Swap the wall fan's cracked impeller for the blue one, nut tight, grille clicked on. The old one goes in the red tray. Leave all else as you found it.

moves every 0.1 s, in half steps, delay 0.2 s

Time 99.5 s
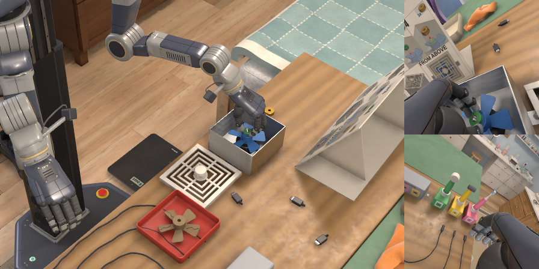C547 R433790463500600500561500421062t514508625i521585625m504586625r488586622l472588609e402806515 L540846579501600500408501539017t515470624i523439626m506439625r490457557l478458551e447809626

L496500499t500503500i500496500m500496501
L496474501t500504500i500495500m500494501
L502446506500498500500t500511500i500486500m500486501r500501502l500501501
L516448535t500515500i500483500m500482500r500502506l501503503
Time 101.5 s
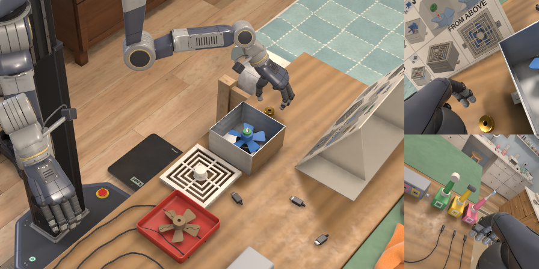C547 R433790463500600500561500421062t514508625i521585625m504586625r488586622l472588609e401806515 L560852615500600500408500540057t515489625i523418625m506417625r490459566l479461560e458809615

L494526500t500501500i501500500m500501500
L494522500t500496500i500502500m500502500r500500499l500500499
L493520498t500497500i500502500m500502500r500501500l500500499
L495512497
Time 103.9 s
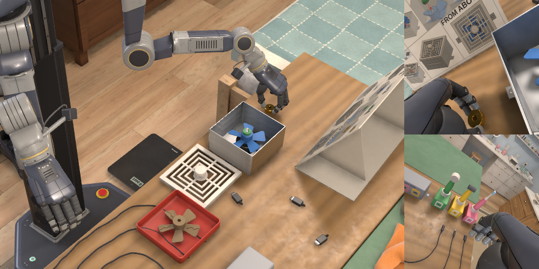C547 R433790463500600500562500421062t514508625i521585625m504586625r488586622l472588609e401806515 L559858615500600500409500541023t515473624i524435626m506436625r490460561l479461555e457809616

Lt501485496i498509497r500499498l500499498
L495500497r500499498
L495494497502496499500l500499499
L494464495502482499500t502484496r500499499l500499499
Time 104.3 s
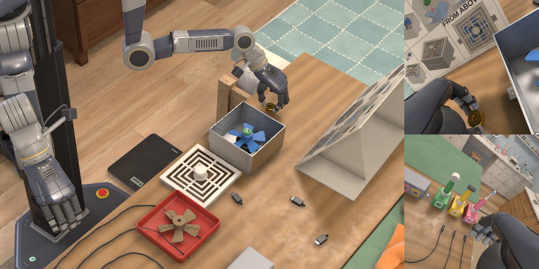C547 R433790463500600500561500421062t514508625i521585625m504586625r488586622l472588609e401806515 L559857615500600500409500541022t515473624i524435626m506436625r490460558l479460552e457809616

L492434494500464500500
L487416485500446500500t502483495m500507497r499499499
L482414474501432502500t502482495i499510497r499499499
L476440461501424502500r499498499
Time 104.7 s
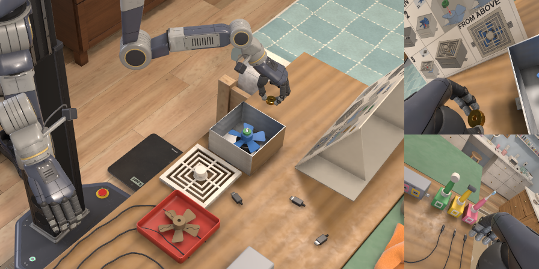C547 R433790463500600500562500421062t514508625i521585625m504586625r488586622l472588609e401806515 L559847615500600500402500522022t515473624i524435626m506436625r490459557l478459551e455809617

L473470452500422500500
L469488443501418502500
L463498432501410502500
L460502426501404502500
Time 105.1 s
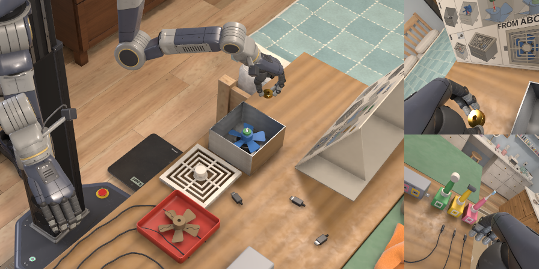C547 R433790463500600500561500421062t514508625i521585625m504586625r488586622l472588609e401806515 L554835606501600499406500465022t515472624i525435626m506436625r489457556l478458551e454809616

L459502424501404502500e548470400
L460502426501404502500
L460504428501404504500
L466506439501402504500
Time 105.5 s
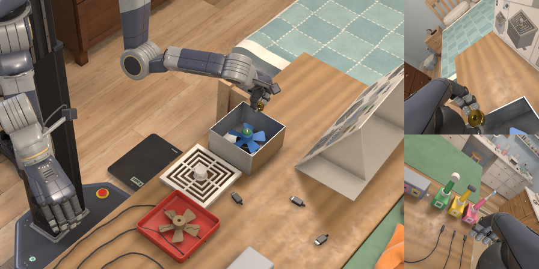C547 R433790463500600500561500421062t514508625i521585625m504586625r488586622l472588609e402806515 L546835591501600500452500412022t515472624i525435626m506436625r489457556l478458551e460806601

L476506455499402502500e563432417
L483508472498404501500e563418417
L488512481498404501500e571406429
L490514486500418500500e574418455
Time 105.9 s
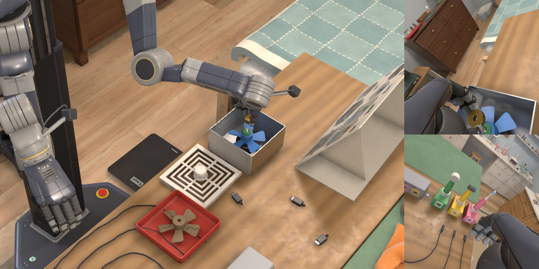C547 R433790463500600500561500421062t514508625i521585625m504586625r488586622l472588609e402806515 L541836581501600500525500403022t515472624i525435626m506436625r489457556l478458551e470794580

L493518492500442500500e566448489
L495516497500468500500e553478510
L498508501500488500500
hold
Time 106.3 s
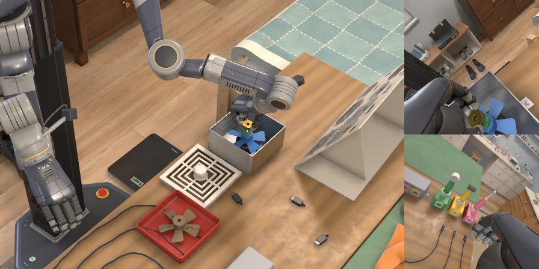C547 R433790463500600500562500421062t514508625i521585625m504586625r488586622l472588609e401806515 L539839578500600501571500429022t515472624i525435626m506436625r489457556l478458551e479777567

hold
L494502495500500500500
L493504496
L493506498
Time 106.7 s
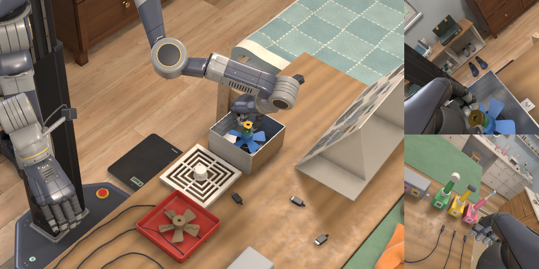C547 R433790463500600500562500421062t514508625i521585625m504586625r488586622l472588609e401806515 L539840578500600501573500431022t515472624i525435626m506436625r489457556l478458551e481776568

L496506499
L498508499
L498508499
L498510499
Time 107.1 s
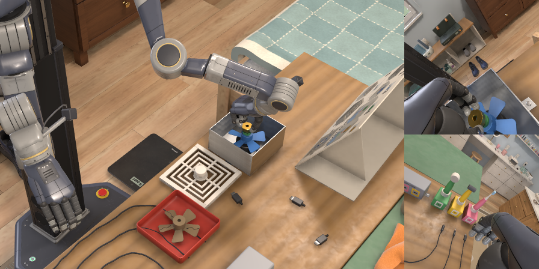C547 R433790463500600500561500421062t514508625i521585625m504586625r488586622l472588609e401806515 L539841578500600501573500431022t515472624i525435626m506436625r489457556l478458551e481777568

L498514501
hold
hold
hold
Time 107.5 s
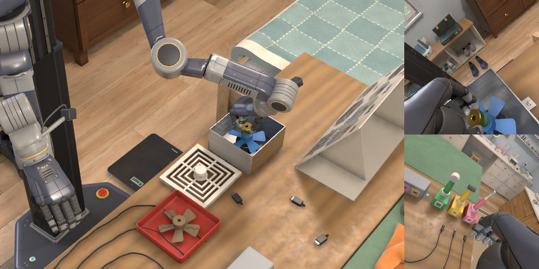C547 R433790463500600500561500421062t514508625i521585625m504586625r488586622l472588609e401805515 L539842578500600501573500431022t515472624i525436625m506436625r489457556l478458551e481777568

L498506499
L498502501t504482495
L502502499
L502504499
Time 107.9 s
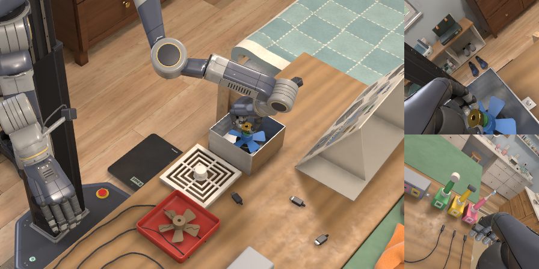C547 R433790463500600500562500421062t514508625i521585625m504586625r488586622l472588609e401806515 L539842578500600501573500431022t515472624i525436625m506436625r489457556l478458551e481777568

L499500502
hold
L495498504
L495500504
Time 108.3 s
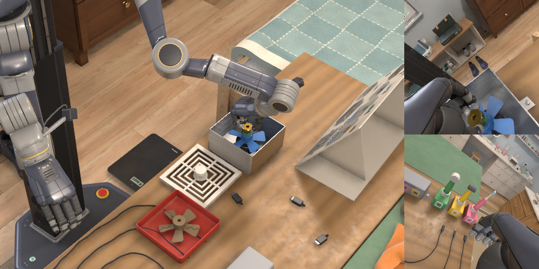C547 R433790463500600500562500421062t514508625i521585625m504586625r488586622l472588609e401806515 L539842578500600500573500431022t516472624i525435626m506436625r489457556l478458551e482777568

L492500502
L490500501
L491500498
L491500496
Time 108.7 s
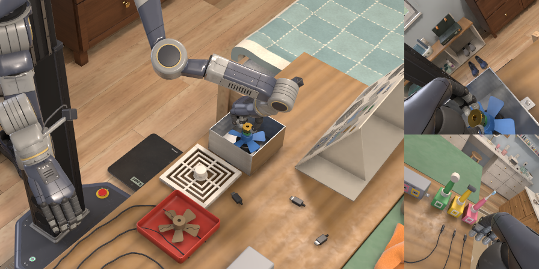C547 R433790463500600500561500421062t514508625i521585625m504586625r488586622l472588609e401805515 L539842578500600500573500431022t517473625i525436625m506437624r489457556l478458551e481777568

L493500496
L494500493t500482494i497510497m500504498
L496500495
L498500494
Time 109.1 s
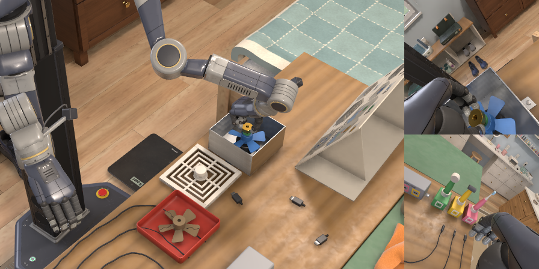C547 R433789463500600500562500421062t514508625i521585625m504586625r488586622l472588609e401806515 L539842578500600501573500431022t518473625i525436625m506437624r489457556l478458551e480777568

L499500496t498482495m500505499
L499500498
L500500500
L498500501
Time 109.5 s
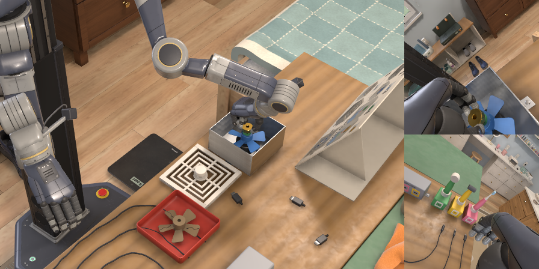C547 R433790463500600500562500421062t514508625i521585625m504586625r488586622l472588609e401806515 L539842578500600501573501431022t517472624i524434626m506436625r489457556l478458551e481777568

L496500501
L494500500t501484495m500508497
L493502498
L493506498
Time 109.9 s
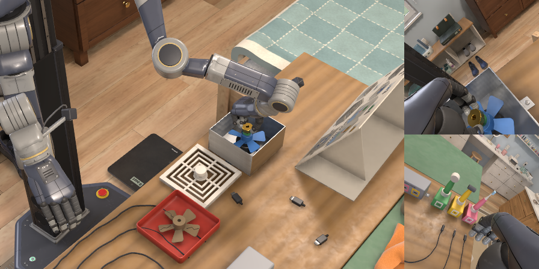C547 R433790463500600500561500421062t514508625i521585625m504586625r488586622l472588609e401805515 L539842578500600501573500431022t515472624i524434626m506435625r489457556l478458551e482777568

hold
Li499511497m500505498
hold
hold
L496502499500526500500t500479493i498512496m500506498
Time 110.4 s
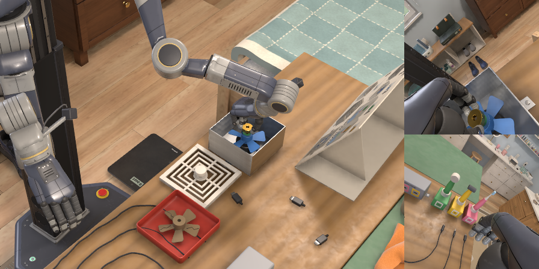C547 R433789463500600500562500421062t514508625i521585625m504586625r488586622l472588609e401805515 L539843578500600501573500431022t516473624i524435626m506437624r489457556l478458551e481777569

L496502499500556500500t500478493m500507498
L495502497500582500500
L495502497500598500500e431554522
L495502497500606500500t499478493
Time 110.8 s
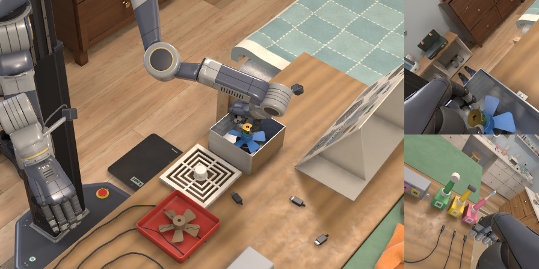C547 R433790463500600500562500421062t514508625i521585625m504586625r488586622l472588609e401806515 L539843578500600500551500414021t516472624i525436625m506437624r489457556l478458551e477780569

L495502497500610500500
L495502497500610500500
L497502497500610500500
L497502497500610500500e458558612
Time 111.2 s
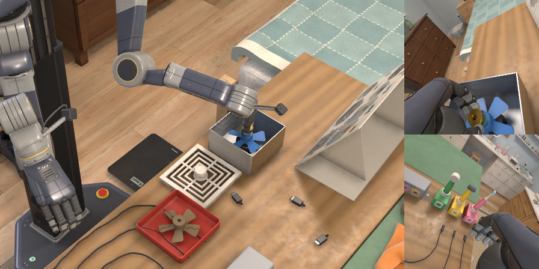C547 R433790463500600500561500421062t514508625i521585625m504586625r488586622l472588609e402806515 L539843578500600500473500404021t516471624i525435625m506436625r489457556l478458551e458793576

L497502497500608500500
L497502497500608500500
L494502495500608500500
L494502495500602500500
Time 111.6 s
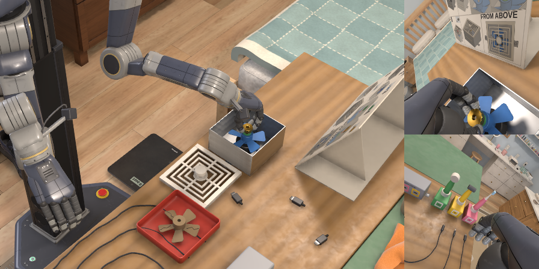C547 R433789463500600500562500421062t514508625i521585625m504586625r488586622l472588609e402806515 L539843578500600501411500454021t515471624i525435625m506435625r489457556l478458551e447806600

L494502495498596501500t502480493i497513496m500510496
L493502496498588501500
L493502496498580501500
L493502496501578502500
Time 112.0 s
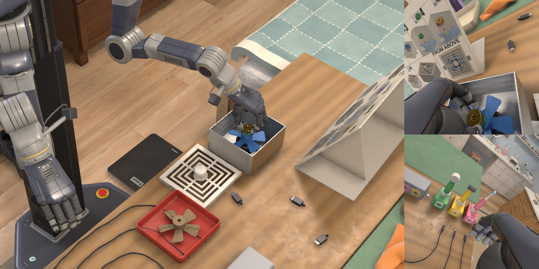C547 R433789463500600500562500421062t514508625i521585625m504586625r488586622l472588609e402806515 L539843578500600501404500527021t514471624i524435625m506435625r489457556l478458551e448809622

L493502496501580502500e525498434
L493502496498584501500t504479494m500509497
L493502498498592501500
L493502496500600500500
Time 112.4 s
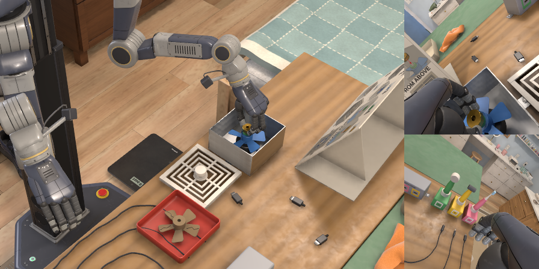C547 R433790463500600500562500421062t514508625i521585625m504586625r488586622l472588609e401806515 L539843578500600501435499576021t513472624i524436625m506435625r489457556l478458551e449809618

L493502496500606500500
L494502495501610502500
L495502497502610501500t505477493i498510497
L493500498502610501500
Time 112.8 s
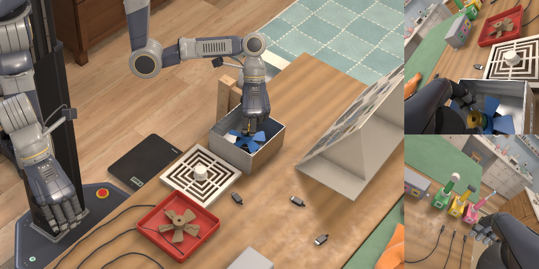C547 R433790463500600500562500421062t514508625i521585625m504586625r488586622l472588609e401806515 L539843578501600500507500600022t514473625i524437625m506437625r489457556l478458551e464806603

L493500498502596501500
L496500499501566502500m500505498
L496500499501540502500e554484534
L493500498502532501500t500476492e550490556
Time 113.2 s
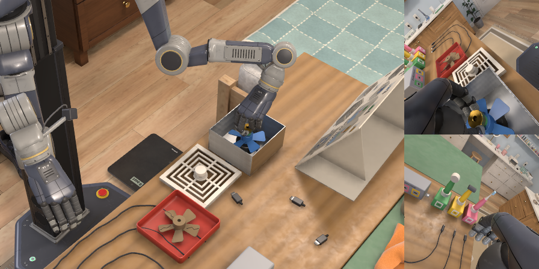C547 R433790463500600500562500421062t514508625i521585625m504586625r488586622l472588609e401806515 L539843578501600500573499569022t517474625i523436625m506438624r489457556l478458551e483799598

L494502500502530501500e550488556
L494502500502530501500e548482549
L493500498502530499500t499477492e546480543
L493500498500534500500e547474540
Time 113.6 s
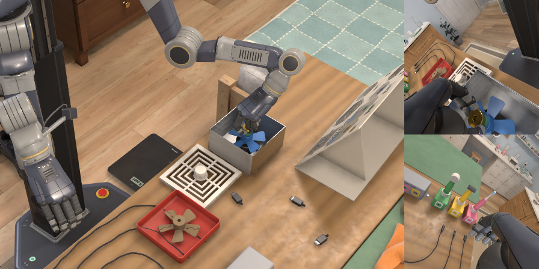C547 R433789463500600500562500421062t514508625i521585625m504586625r488586622l472588609e402806515 L539843578500600500588500548022t518473625i523436625m506438624r489457556l478458551e490797606

L493500498501548502500e557464539
L493502498502562501500e565454535
L494500500502562499500t498477493e557454525
L496500499502538499500
